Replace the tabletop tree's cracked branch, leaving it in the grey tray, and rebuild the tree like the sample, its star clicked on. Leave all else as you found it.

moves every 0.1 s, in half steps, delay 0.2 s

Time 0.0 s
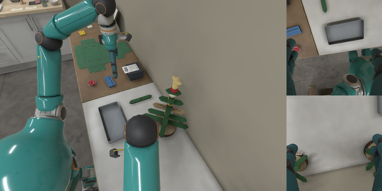C551 R500629284500600500482500598126t500425646i512574647m488574647e496605218 L469602380500600500518500402126t500575645i512426647m488426647e405581388

hold
E490503
E466511
E439521
E422526
E426525
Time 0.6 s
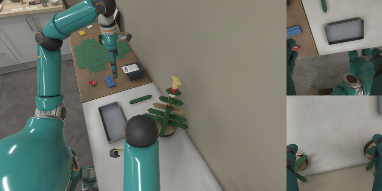C551 R500629284500600500482500598126t500425646i512574647m488574647e496605218 L469602380500600500518500402126t500575645i512426647m488426647e405581388

E450517
hold
hold
hold
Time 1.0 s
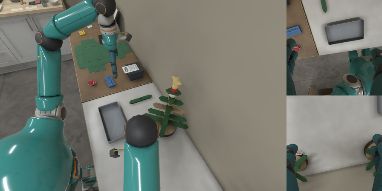C551 R500629284500600500482500598126t500425646i512574647m488574647e496605218 L469602380500600500518500402126t500575645i512426647m488426647e405581388

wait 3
R500498500 L500498500
R498488499e496490499 L498490499e495488496
R496472499501500498500e492472500 L496474499501500498500e490470491
R496456499e487458500 L494456498e486452485
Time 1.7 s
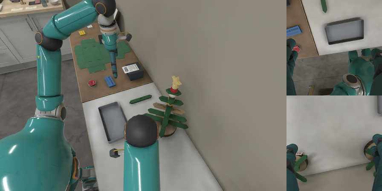C551 R500629284500600500482500598126t500425646i512574647m488574647e496605218 L469602380500600500518500402126t500575645i512426647m488426647e405581388

R496446499501500498500e485452502 L492446498501500498500e487442482
R496444501501500498500e484450504 L496444499501500498500e489442482
R498450499e483454501 L496450499e490446485
R500456500501500498500e483456501 L498458501e489450488
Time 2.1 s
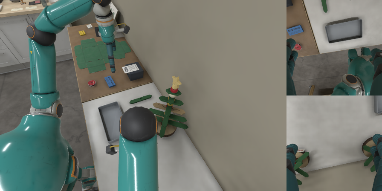C551 R499619284502600500482500598126t500425646i512574647m488574647e493596218 L468593380502600500518500402126t500575645i512426647m488426647e402571385

R498458499e481458501 L498460499501500498500e492454493
R498460499e479458502 L498460499e496460499
R500464500e476462503 L500462500e499464502
R502468501e472462504 L504466501e507470504
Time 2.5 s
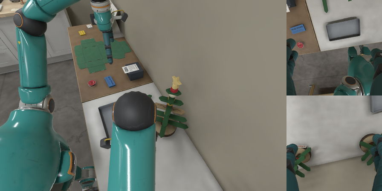C551 R499608284503600501482500598126t500425646i512574647m488574647e489586218 L467582379503600500518500402126t500575645i512426647m488426647e400560382

R506478502499500502500e468466503 L508478502499500502500e513480504
R510498501499500504500e474482505 L513496504499500504500e520494504
R512512501499500504500 L513510504499500504500e517504505
Le511506505
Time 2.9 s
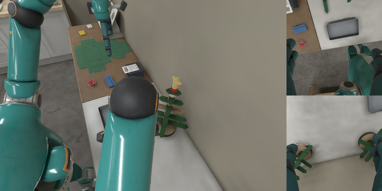C551 R499601284502600500482500598126t500425646i512574647m488574647e482577219 L468574379502600501518500402126t500575645i512426647m488426647e401553382

L504504501
hold
hold
hold
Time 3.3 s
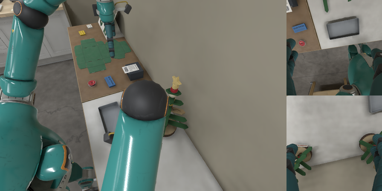C551 R501603284500600500482500598126t500425646i512574647m488574647e481578220 L470577380500600500518500402126t500575645i512426647m488426647e404554383

hold
L501498502501500498500
L501496502504502495500
L501494502505504491500
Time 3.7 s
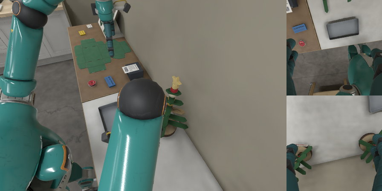C551 R501602284500600500482500598126t500425646i512574647m488574647e481577220 L470576380500600500518500402126t500575645i512426647m488426647e404554383

L503492505507504490500
L506490508508504486500e479492500
L507490506509506484500e475492501
L507488506511508482500e474496505
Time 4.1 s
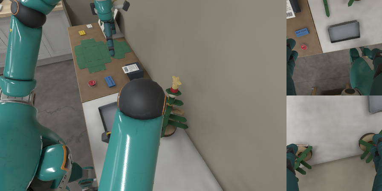C551 R500602284500600500482500598126t500425646i512574647m488574647e481577220 L470575381506600504516503401126t500575645i512426647m488426647e402554384

L508486509512508481500e471496506
L510482509513510477500e467494505
L512482510515512475500e465496506
L512482508517514476500e466500509
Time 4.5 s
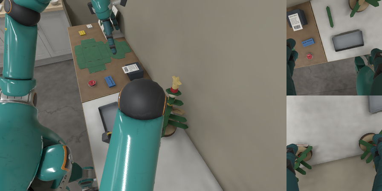C551 R501602284500600500482500598126t500425646i512574647m488574647e481577220 L473573383520597511511509401126t500575645i512426647m488426647e396552384

L512474508519516472500e461502512
L513476506519516470500e461506514
L513474504520518468500e459506513
L513472500522522469500e456510514
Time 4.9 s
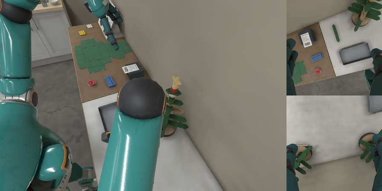C551 R501602284500600500482500598126t500425646i512574647m488574647e481577220 L476568385540590520503520402126t500575645i512426647m488426647e389552386

L511472497522524469500e457514519
L512474493522526467500e460520524
L512474487525528465500e459526526
L512484481524530467500e464534529
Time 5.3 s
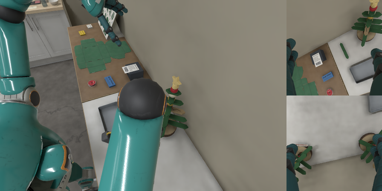C551 R501602284500600500482500598126t500425646i512574647m488574647e481577220 L480562385563574524494536407126t500575645i512426647m488426647e380554390

L512488472525534465500e469542537
L513490462525538464500e476548541
L518500453523544463500e487558546
L527516443524550461500e505572554
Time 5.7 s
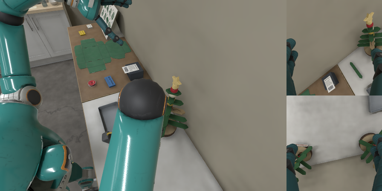C551 R501602284500600500482500598126t500425646i512574647m488574647e481577220 L483557380585550518485555418126t500575645i512426647m488426647e372561396

L537526438524552461500e523580557
L544534440522552461500e539582551
L547536447518548459500e549582546
L545528453515544456500e556580537
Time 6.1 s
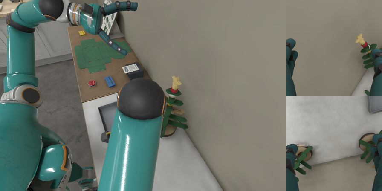C551 R500602284500600500482500598126t500425646i512574647m488574647e481577220 L489559367597521491478575437126t500575645i512426647m488426647e372575407

L539508453514540452500e563572529
L529486452516536446500e561556518
Re500502500 L513466448519534441500e560542509
Re499502502 L496454441522532440500e558526502
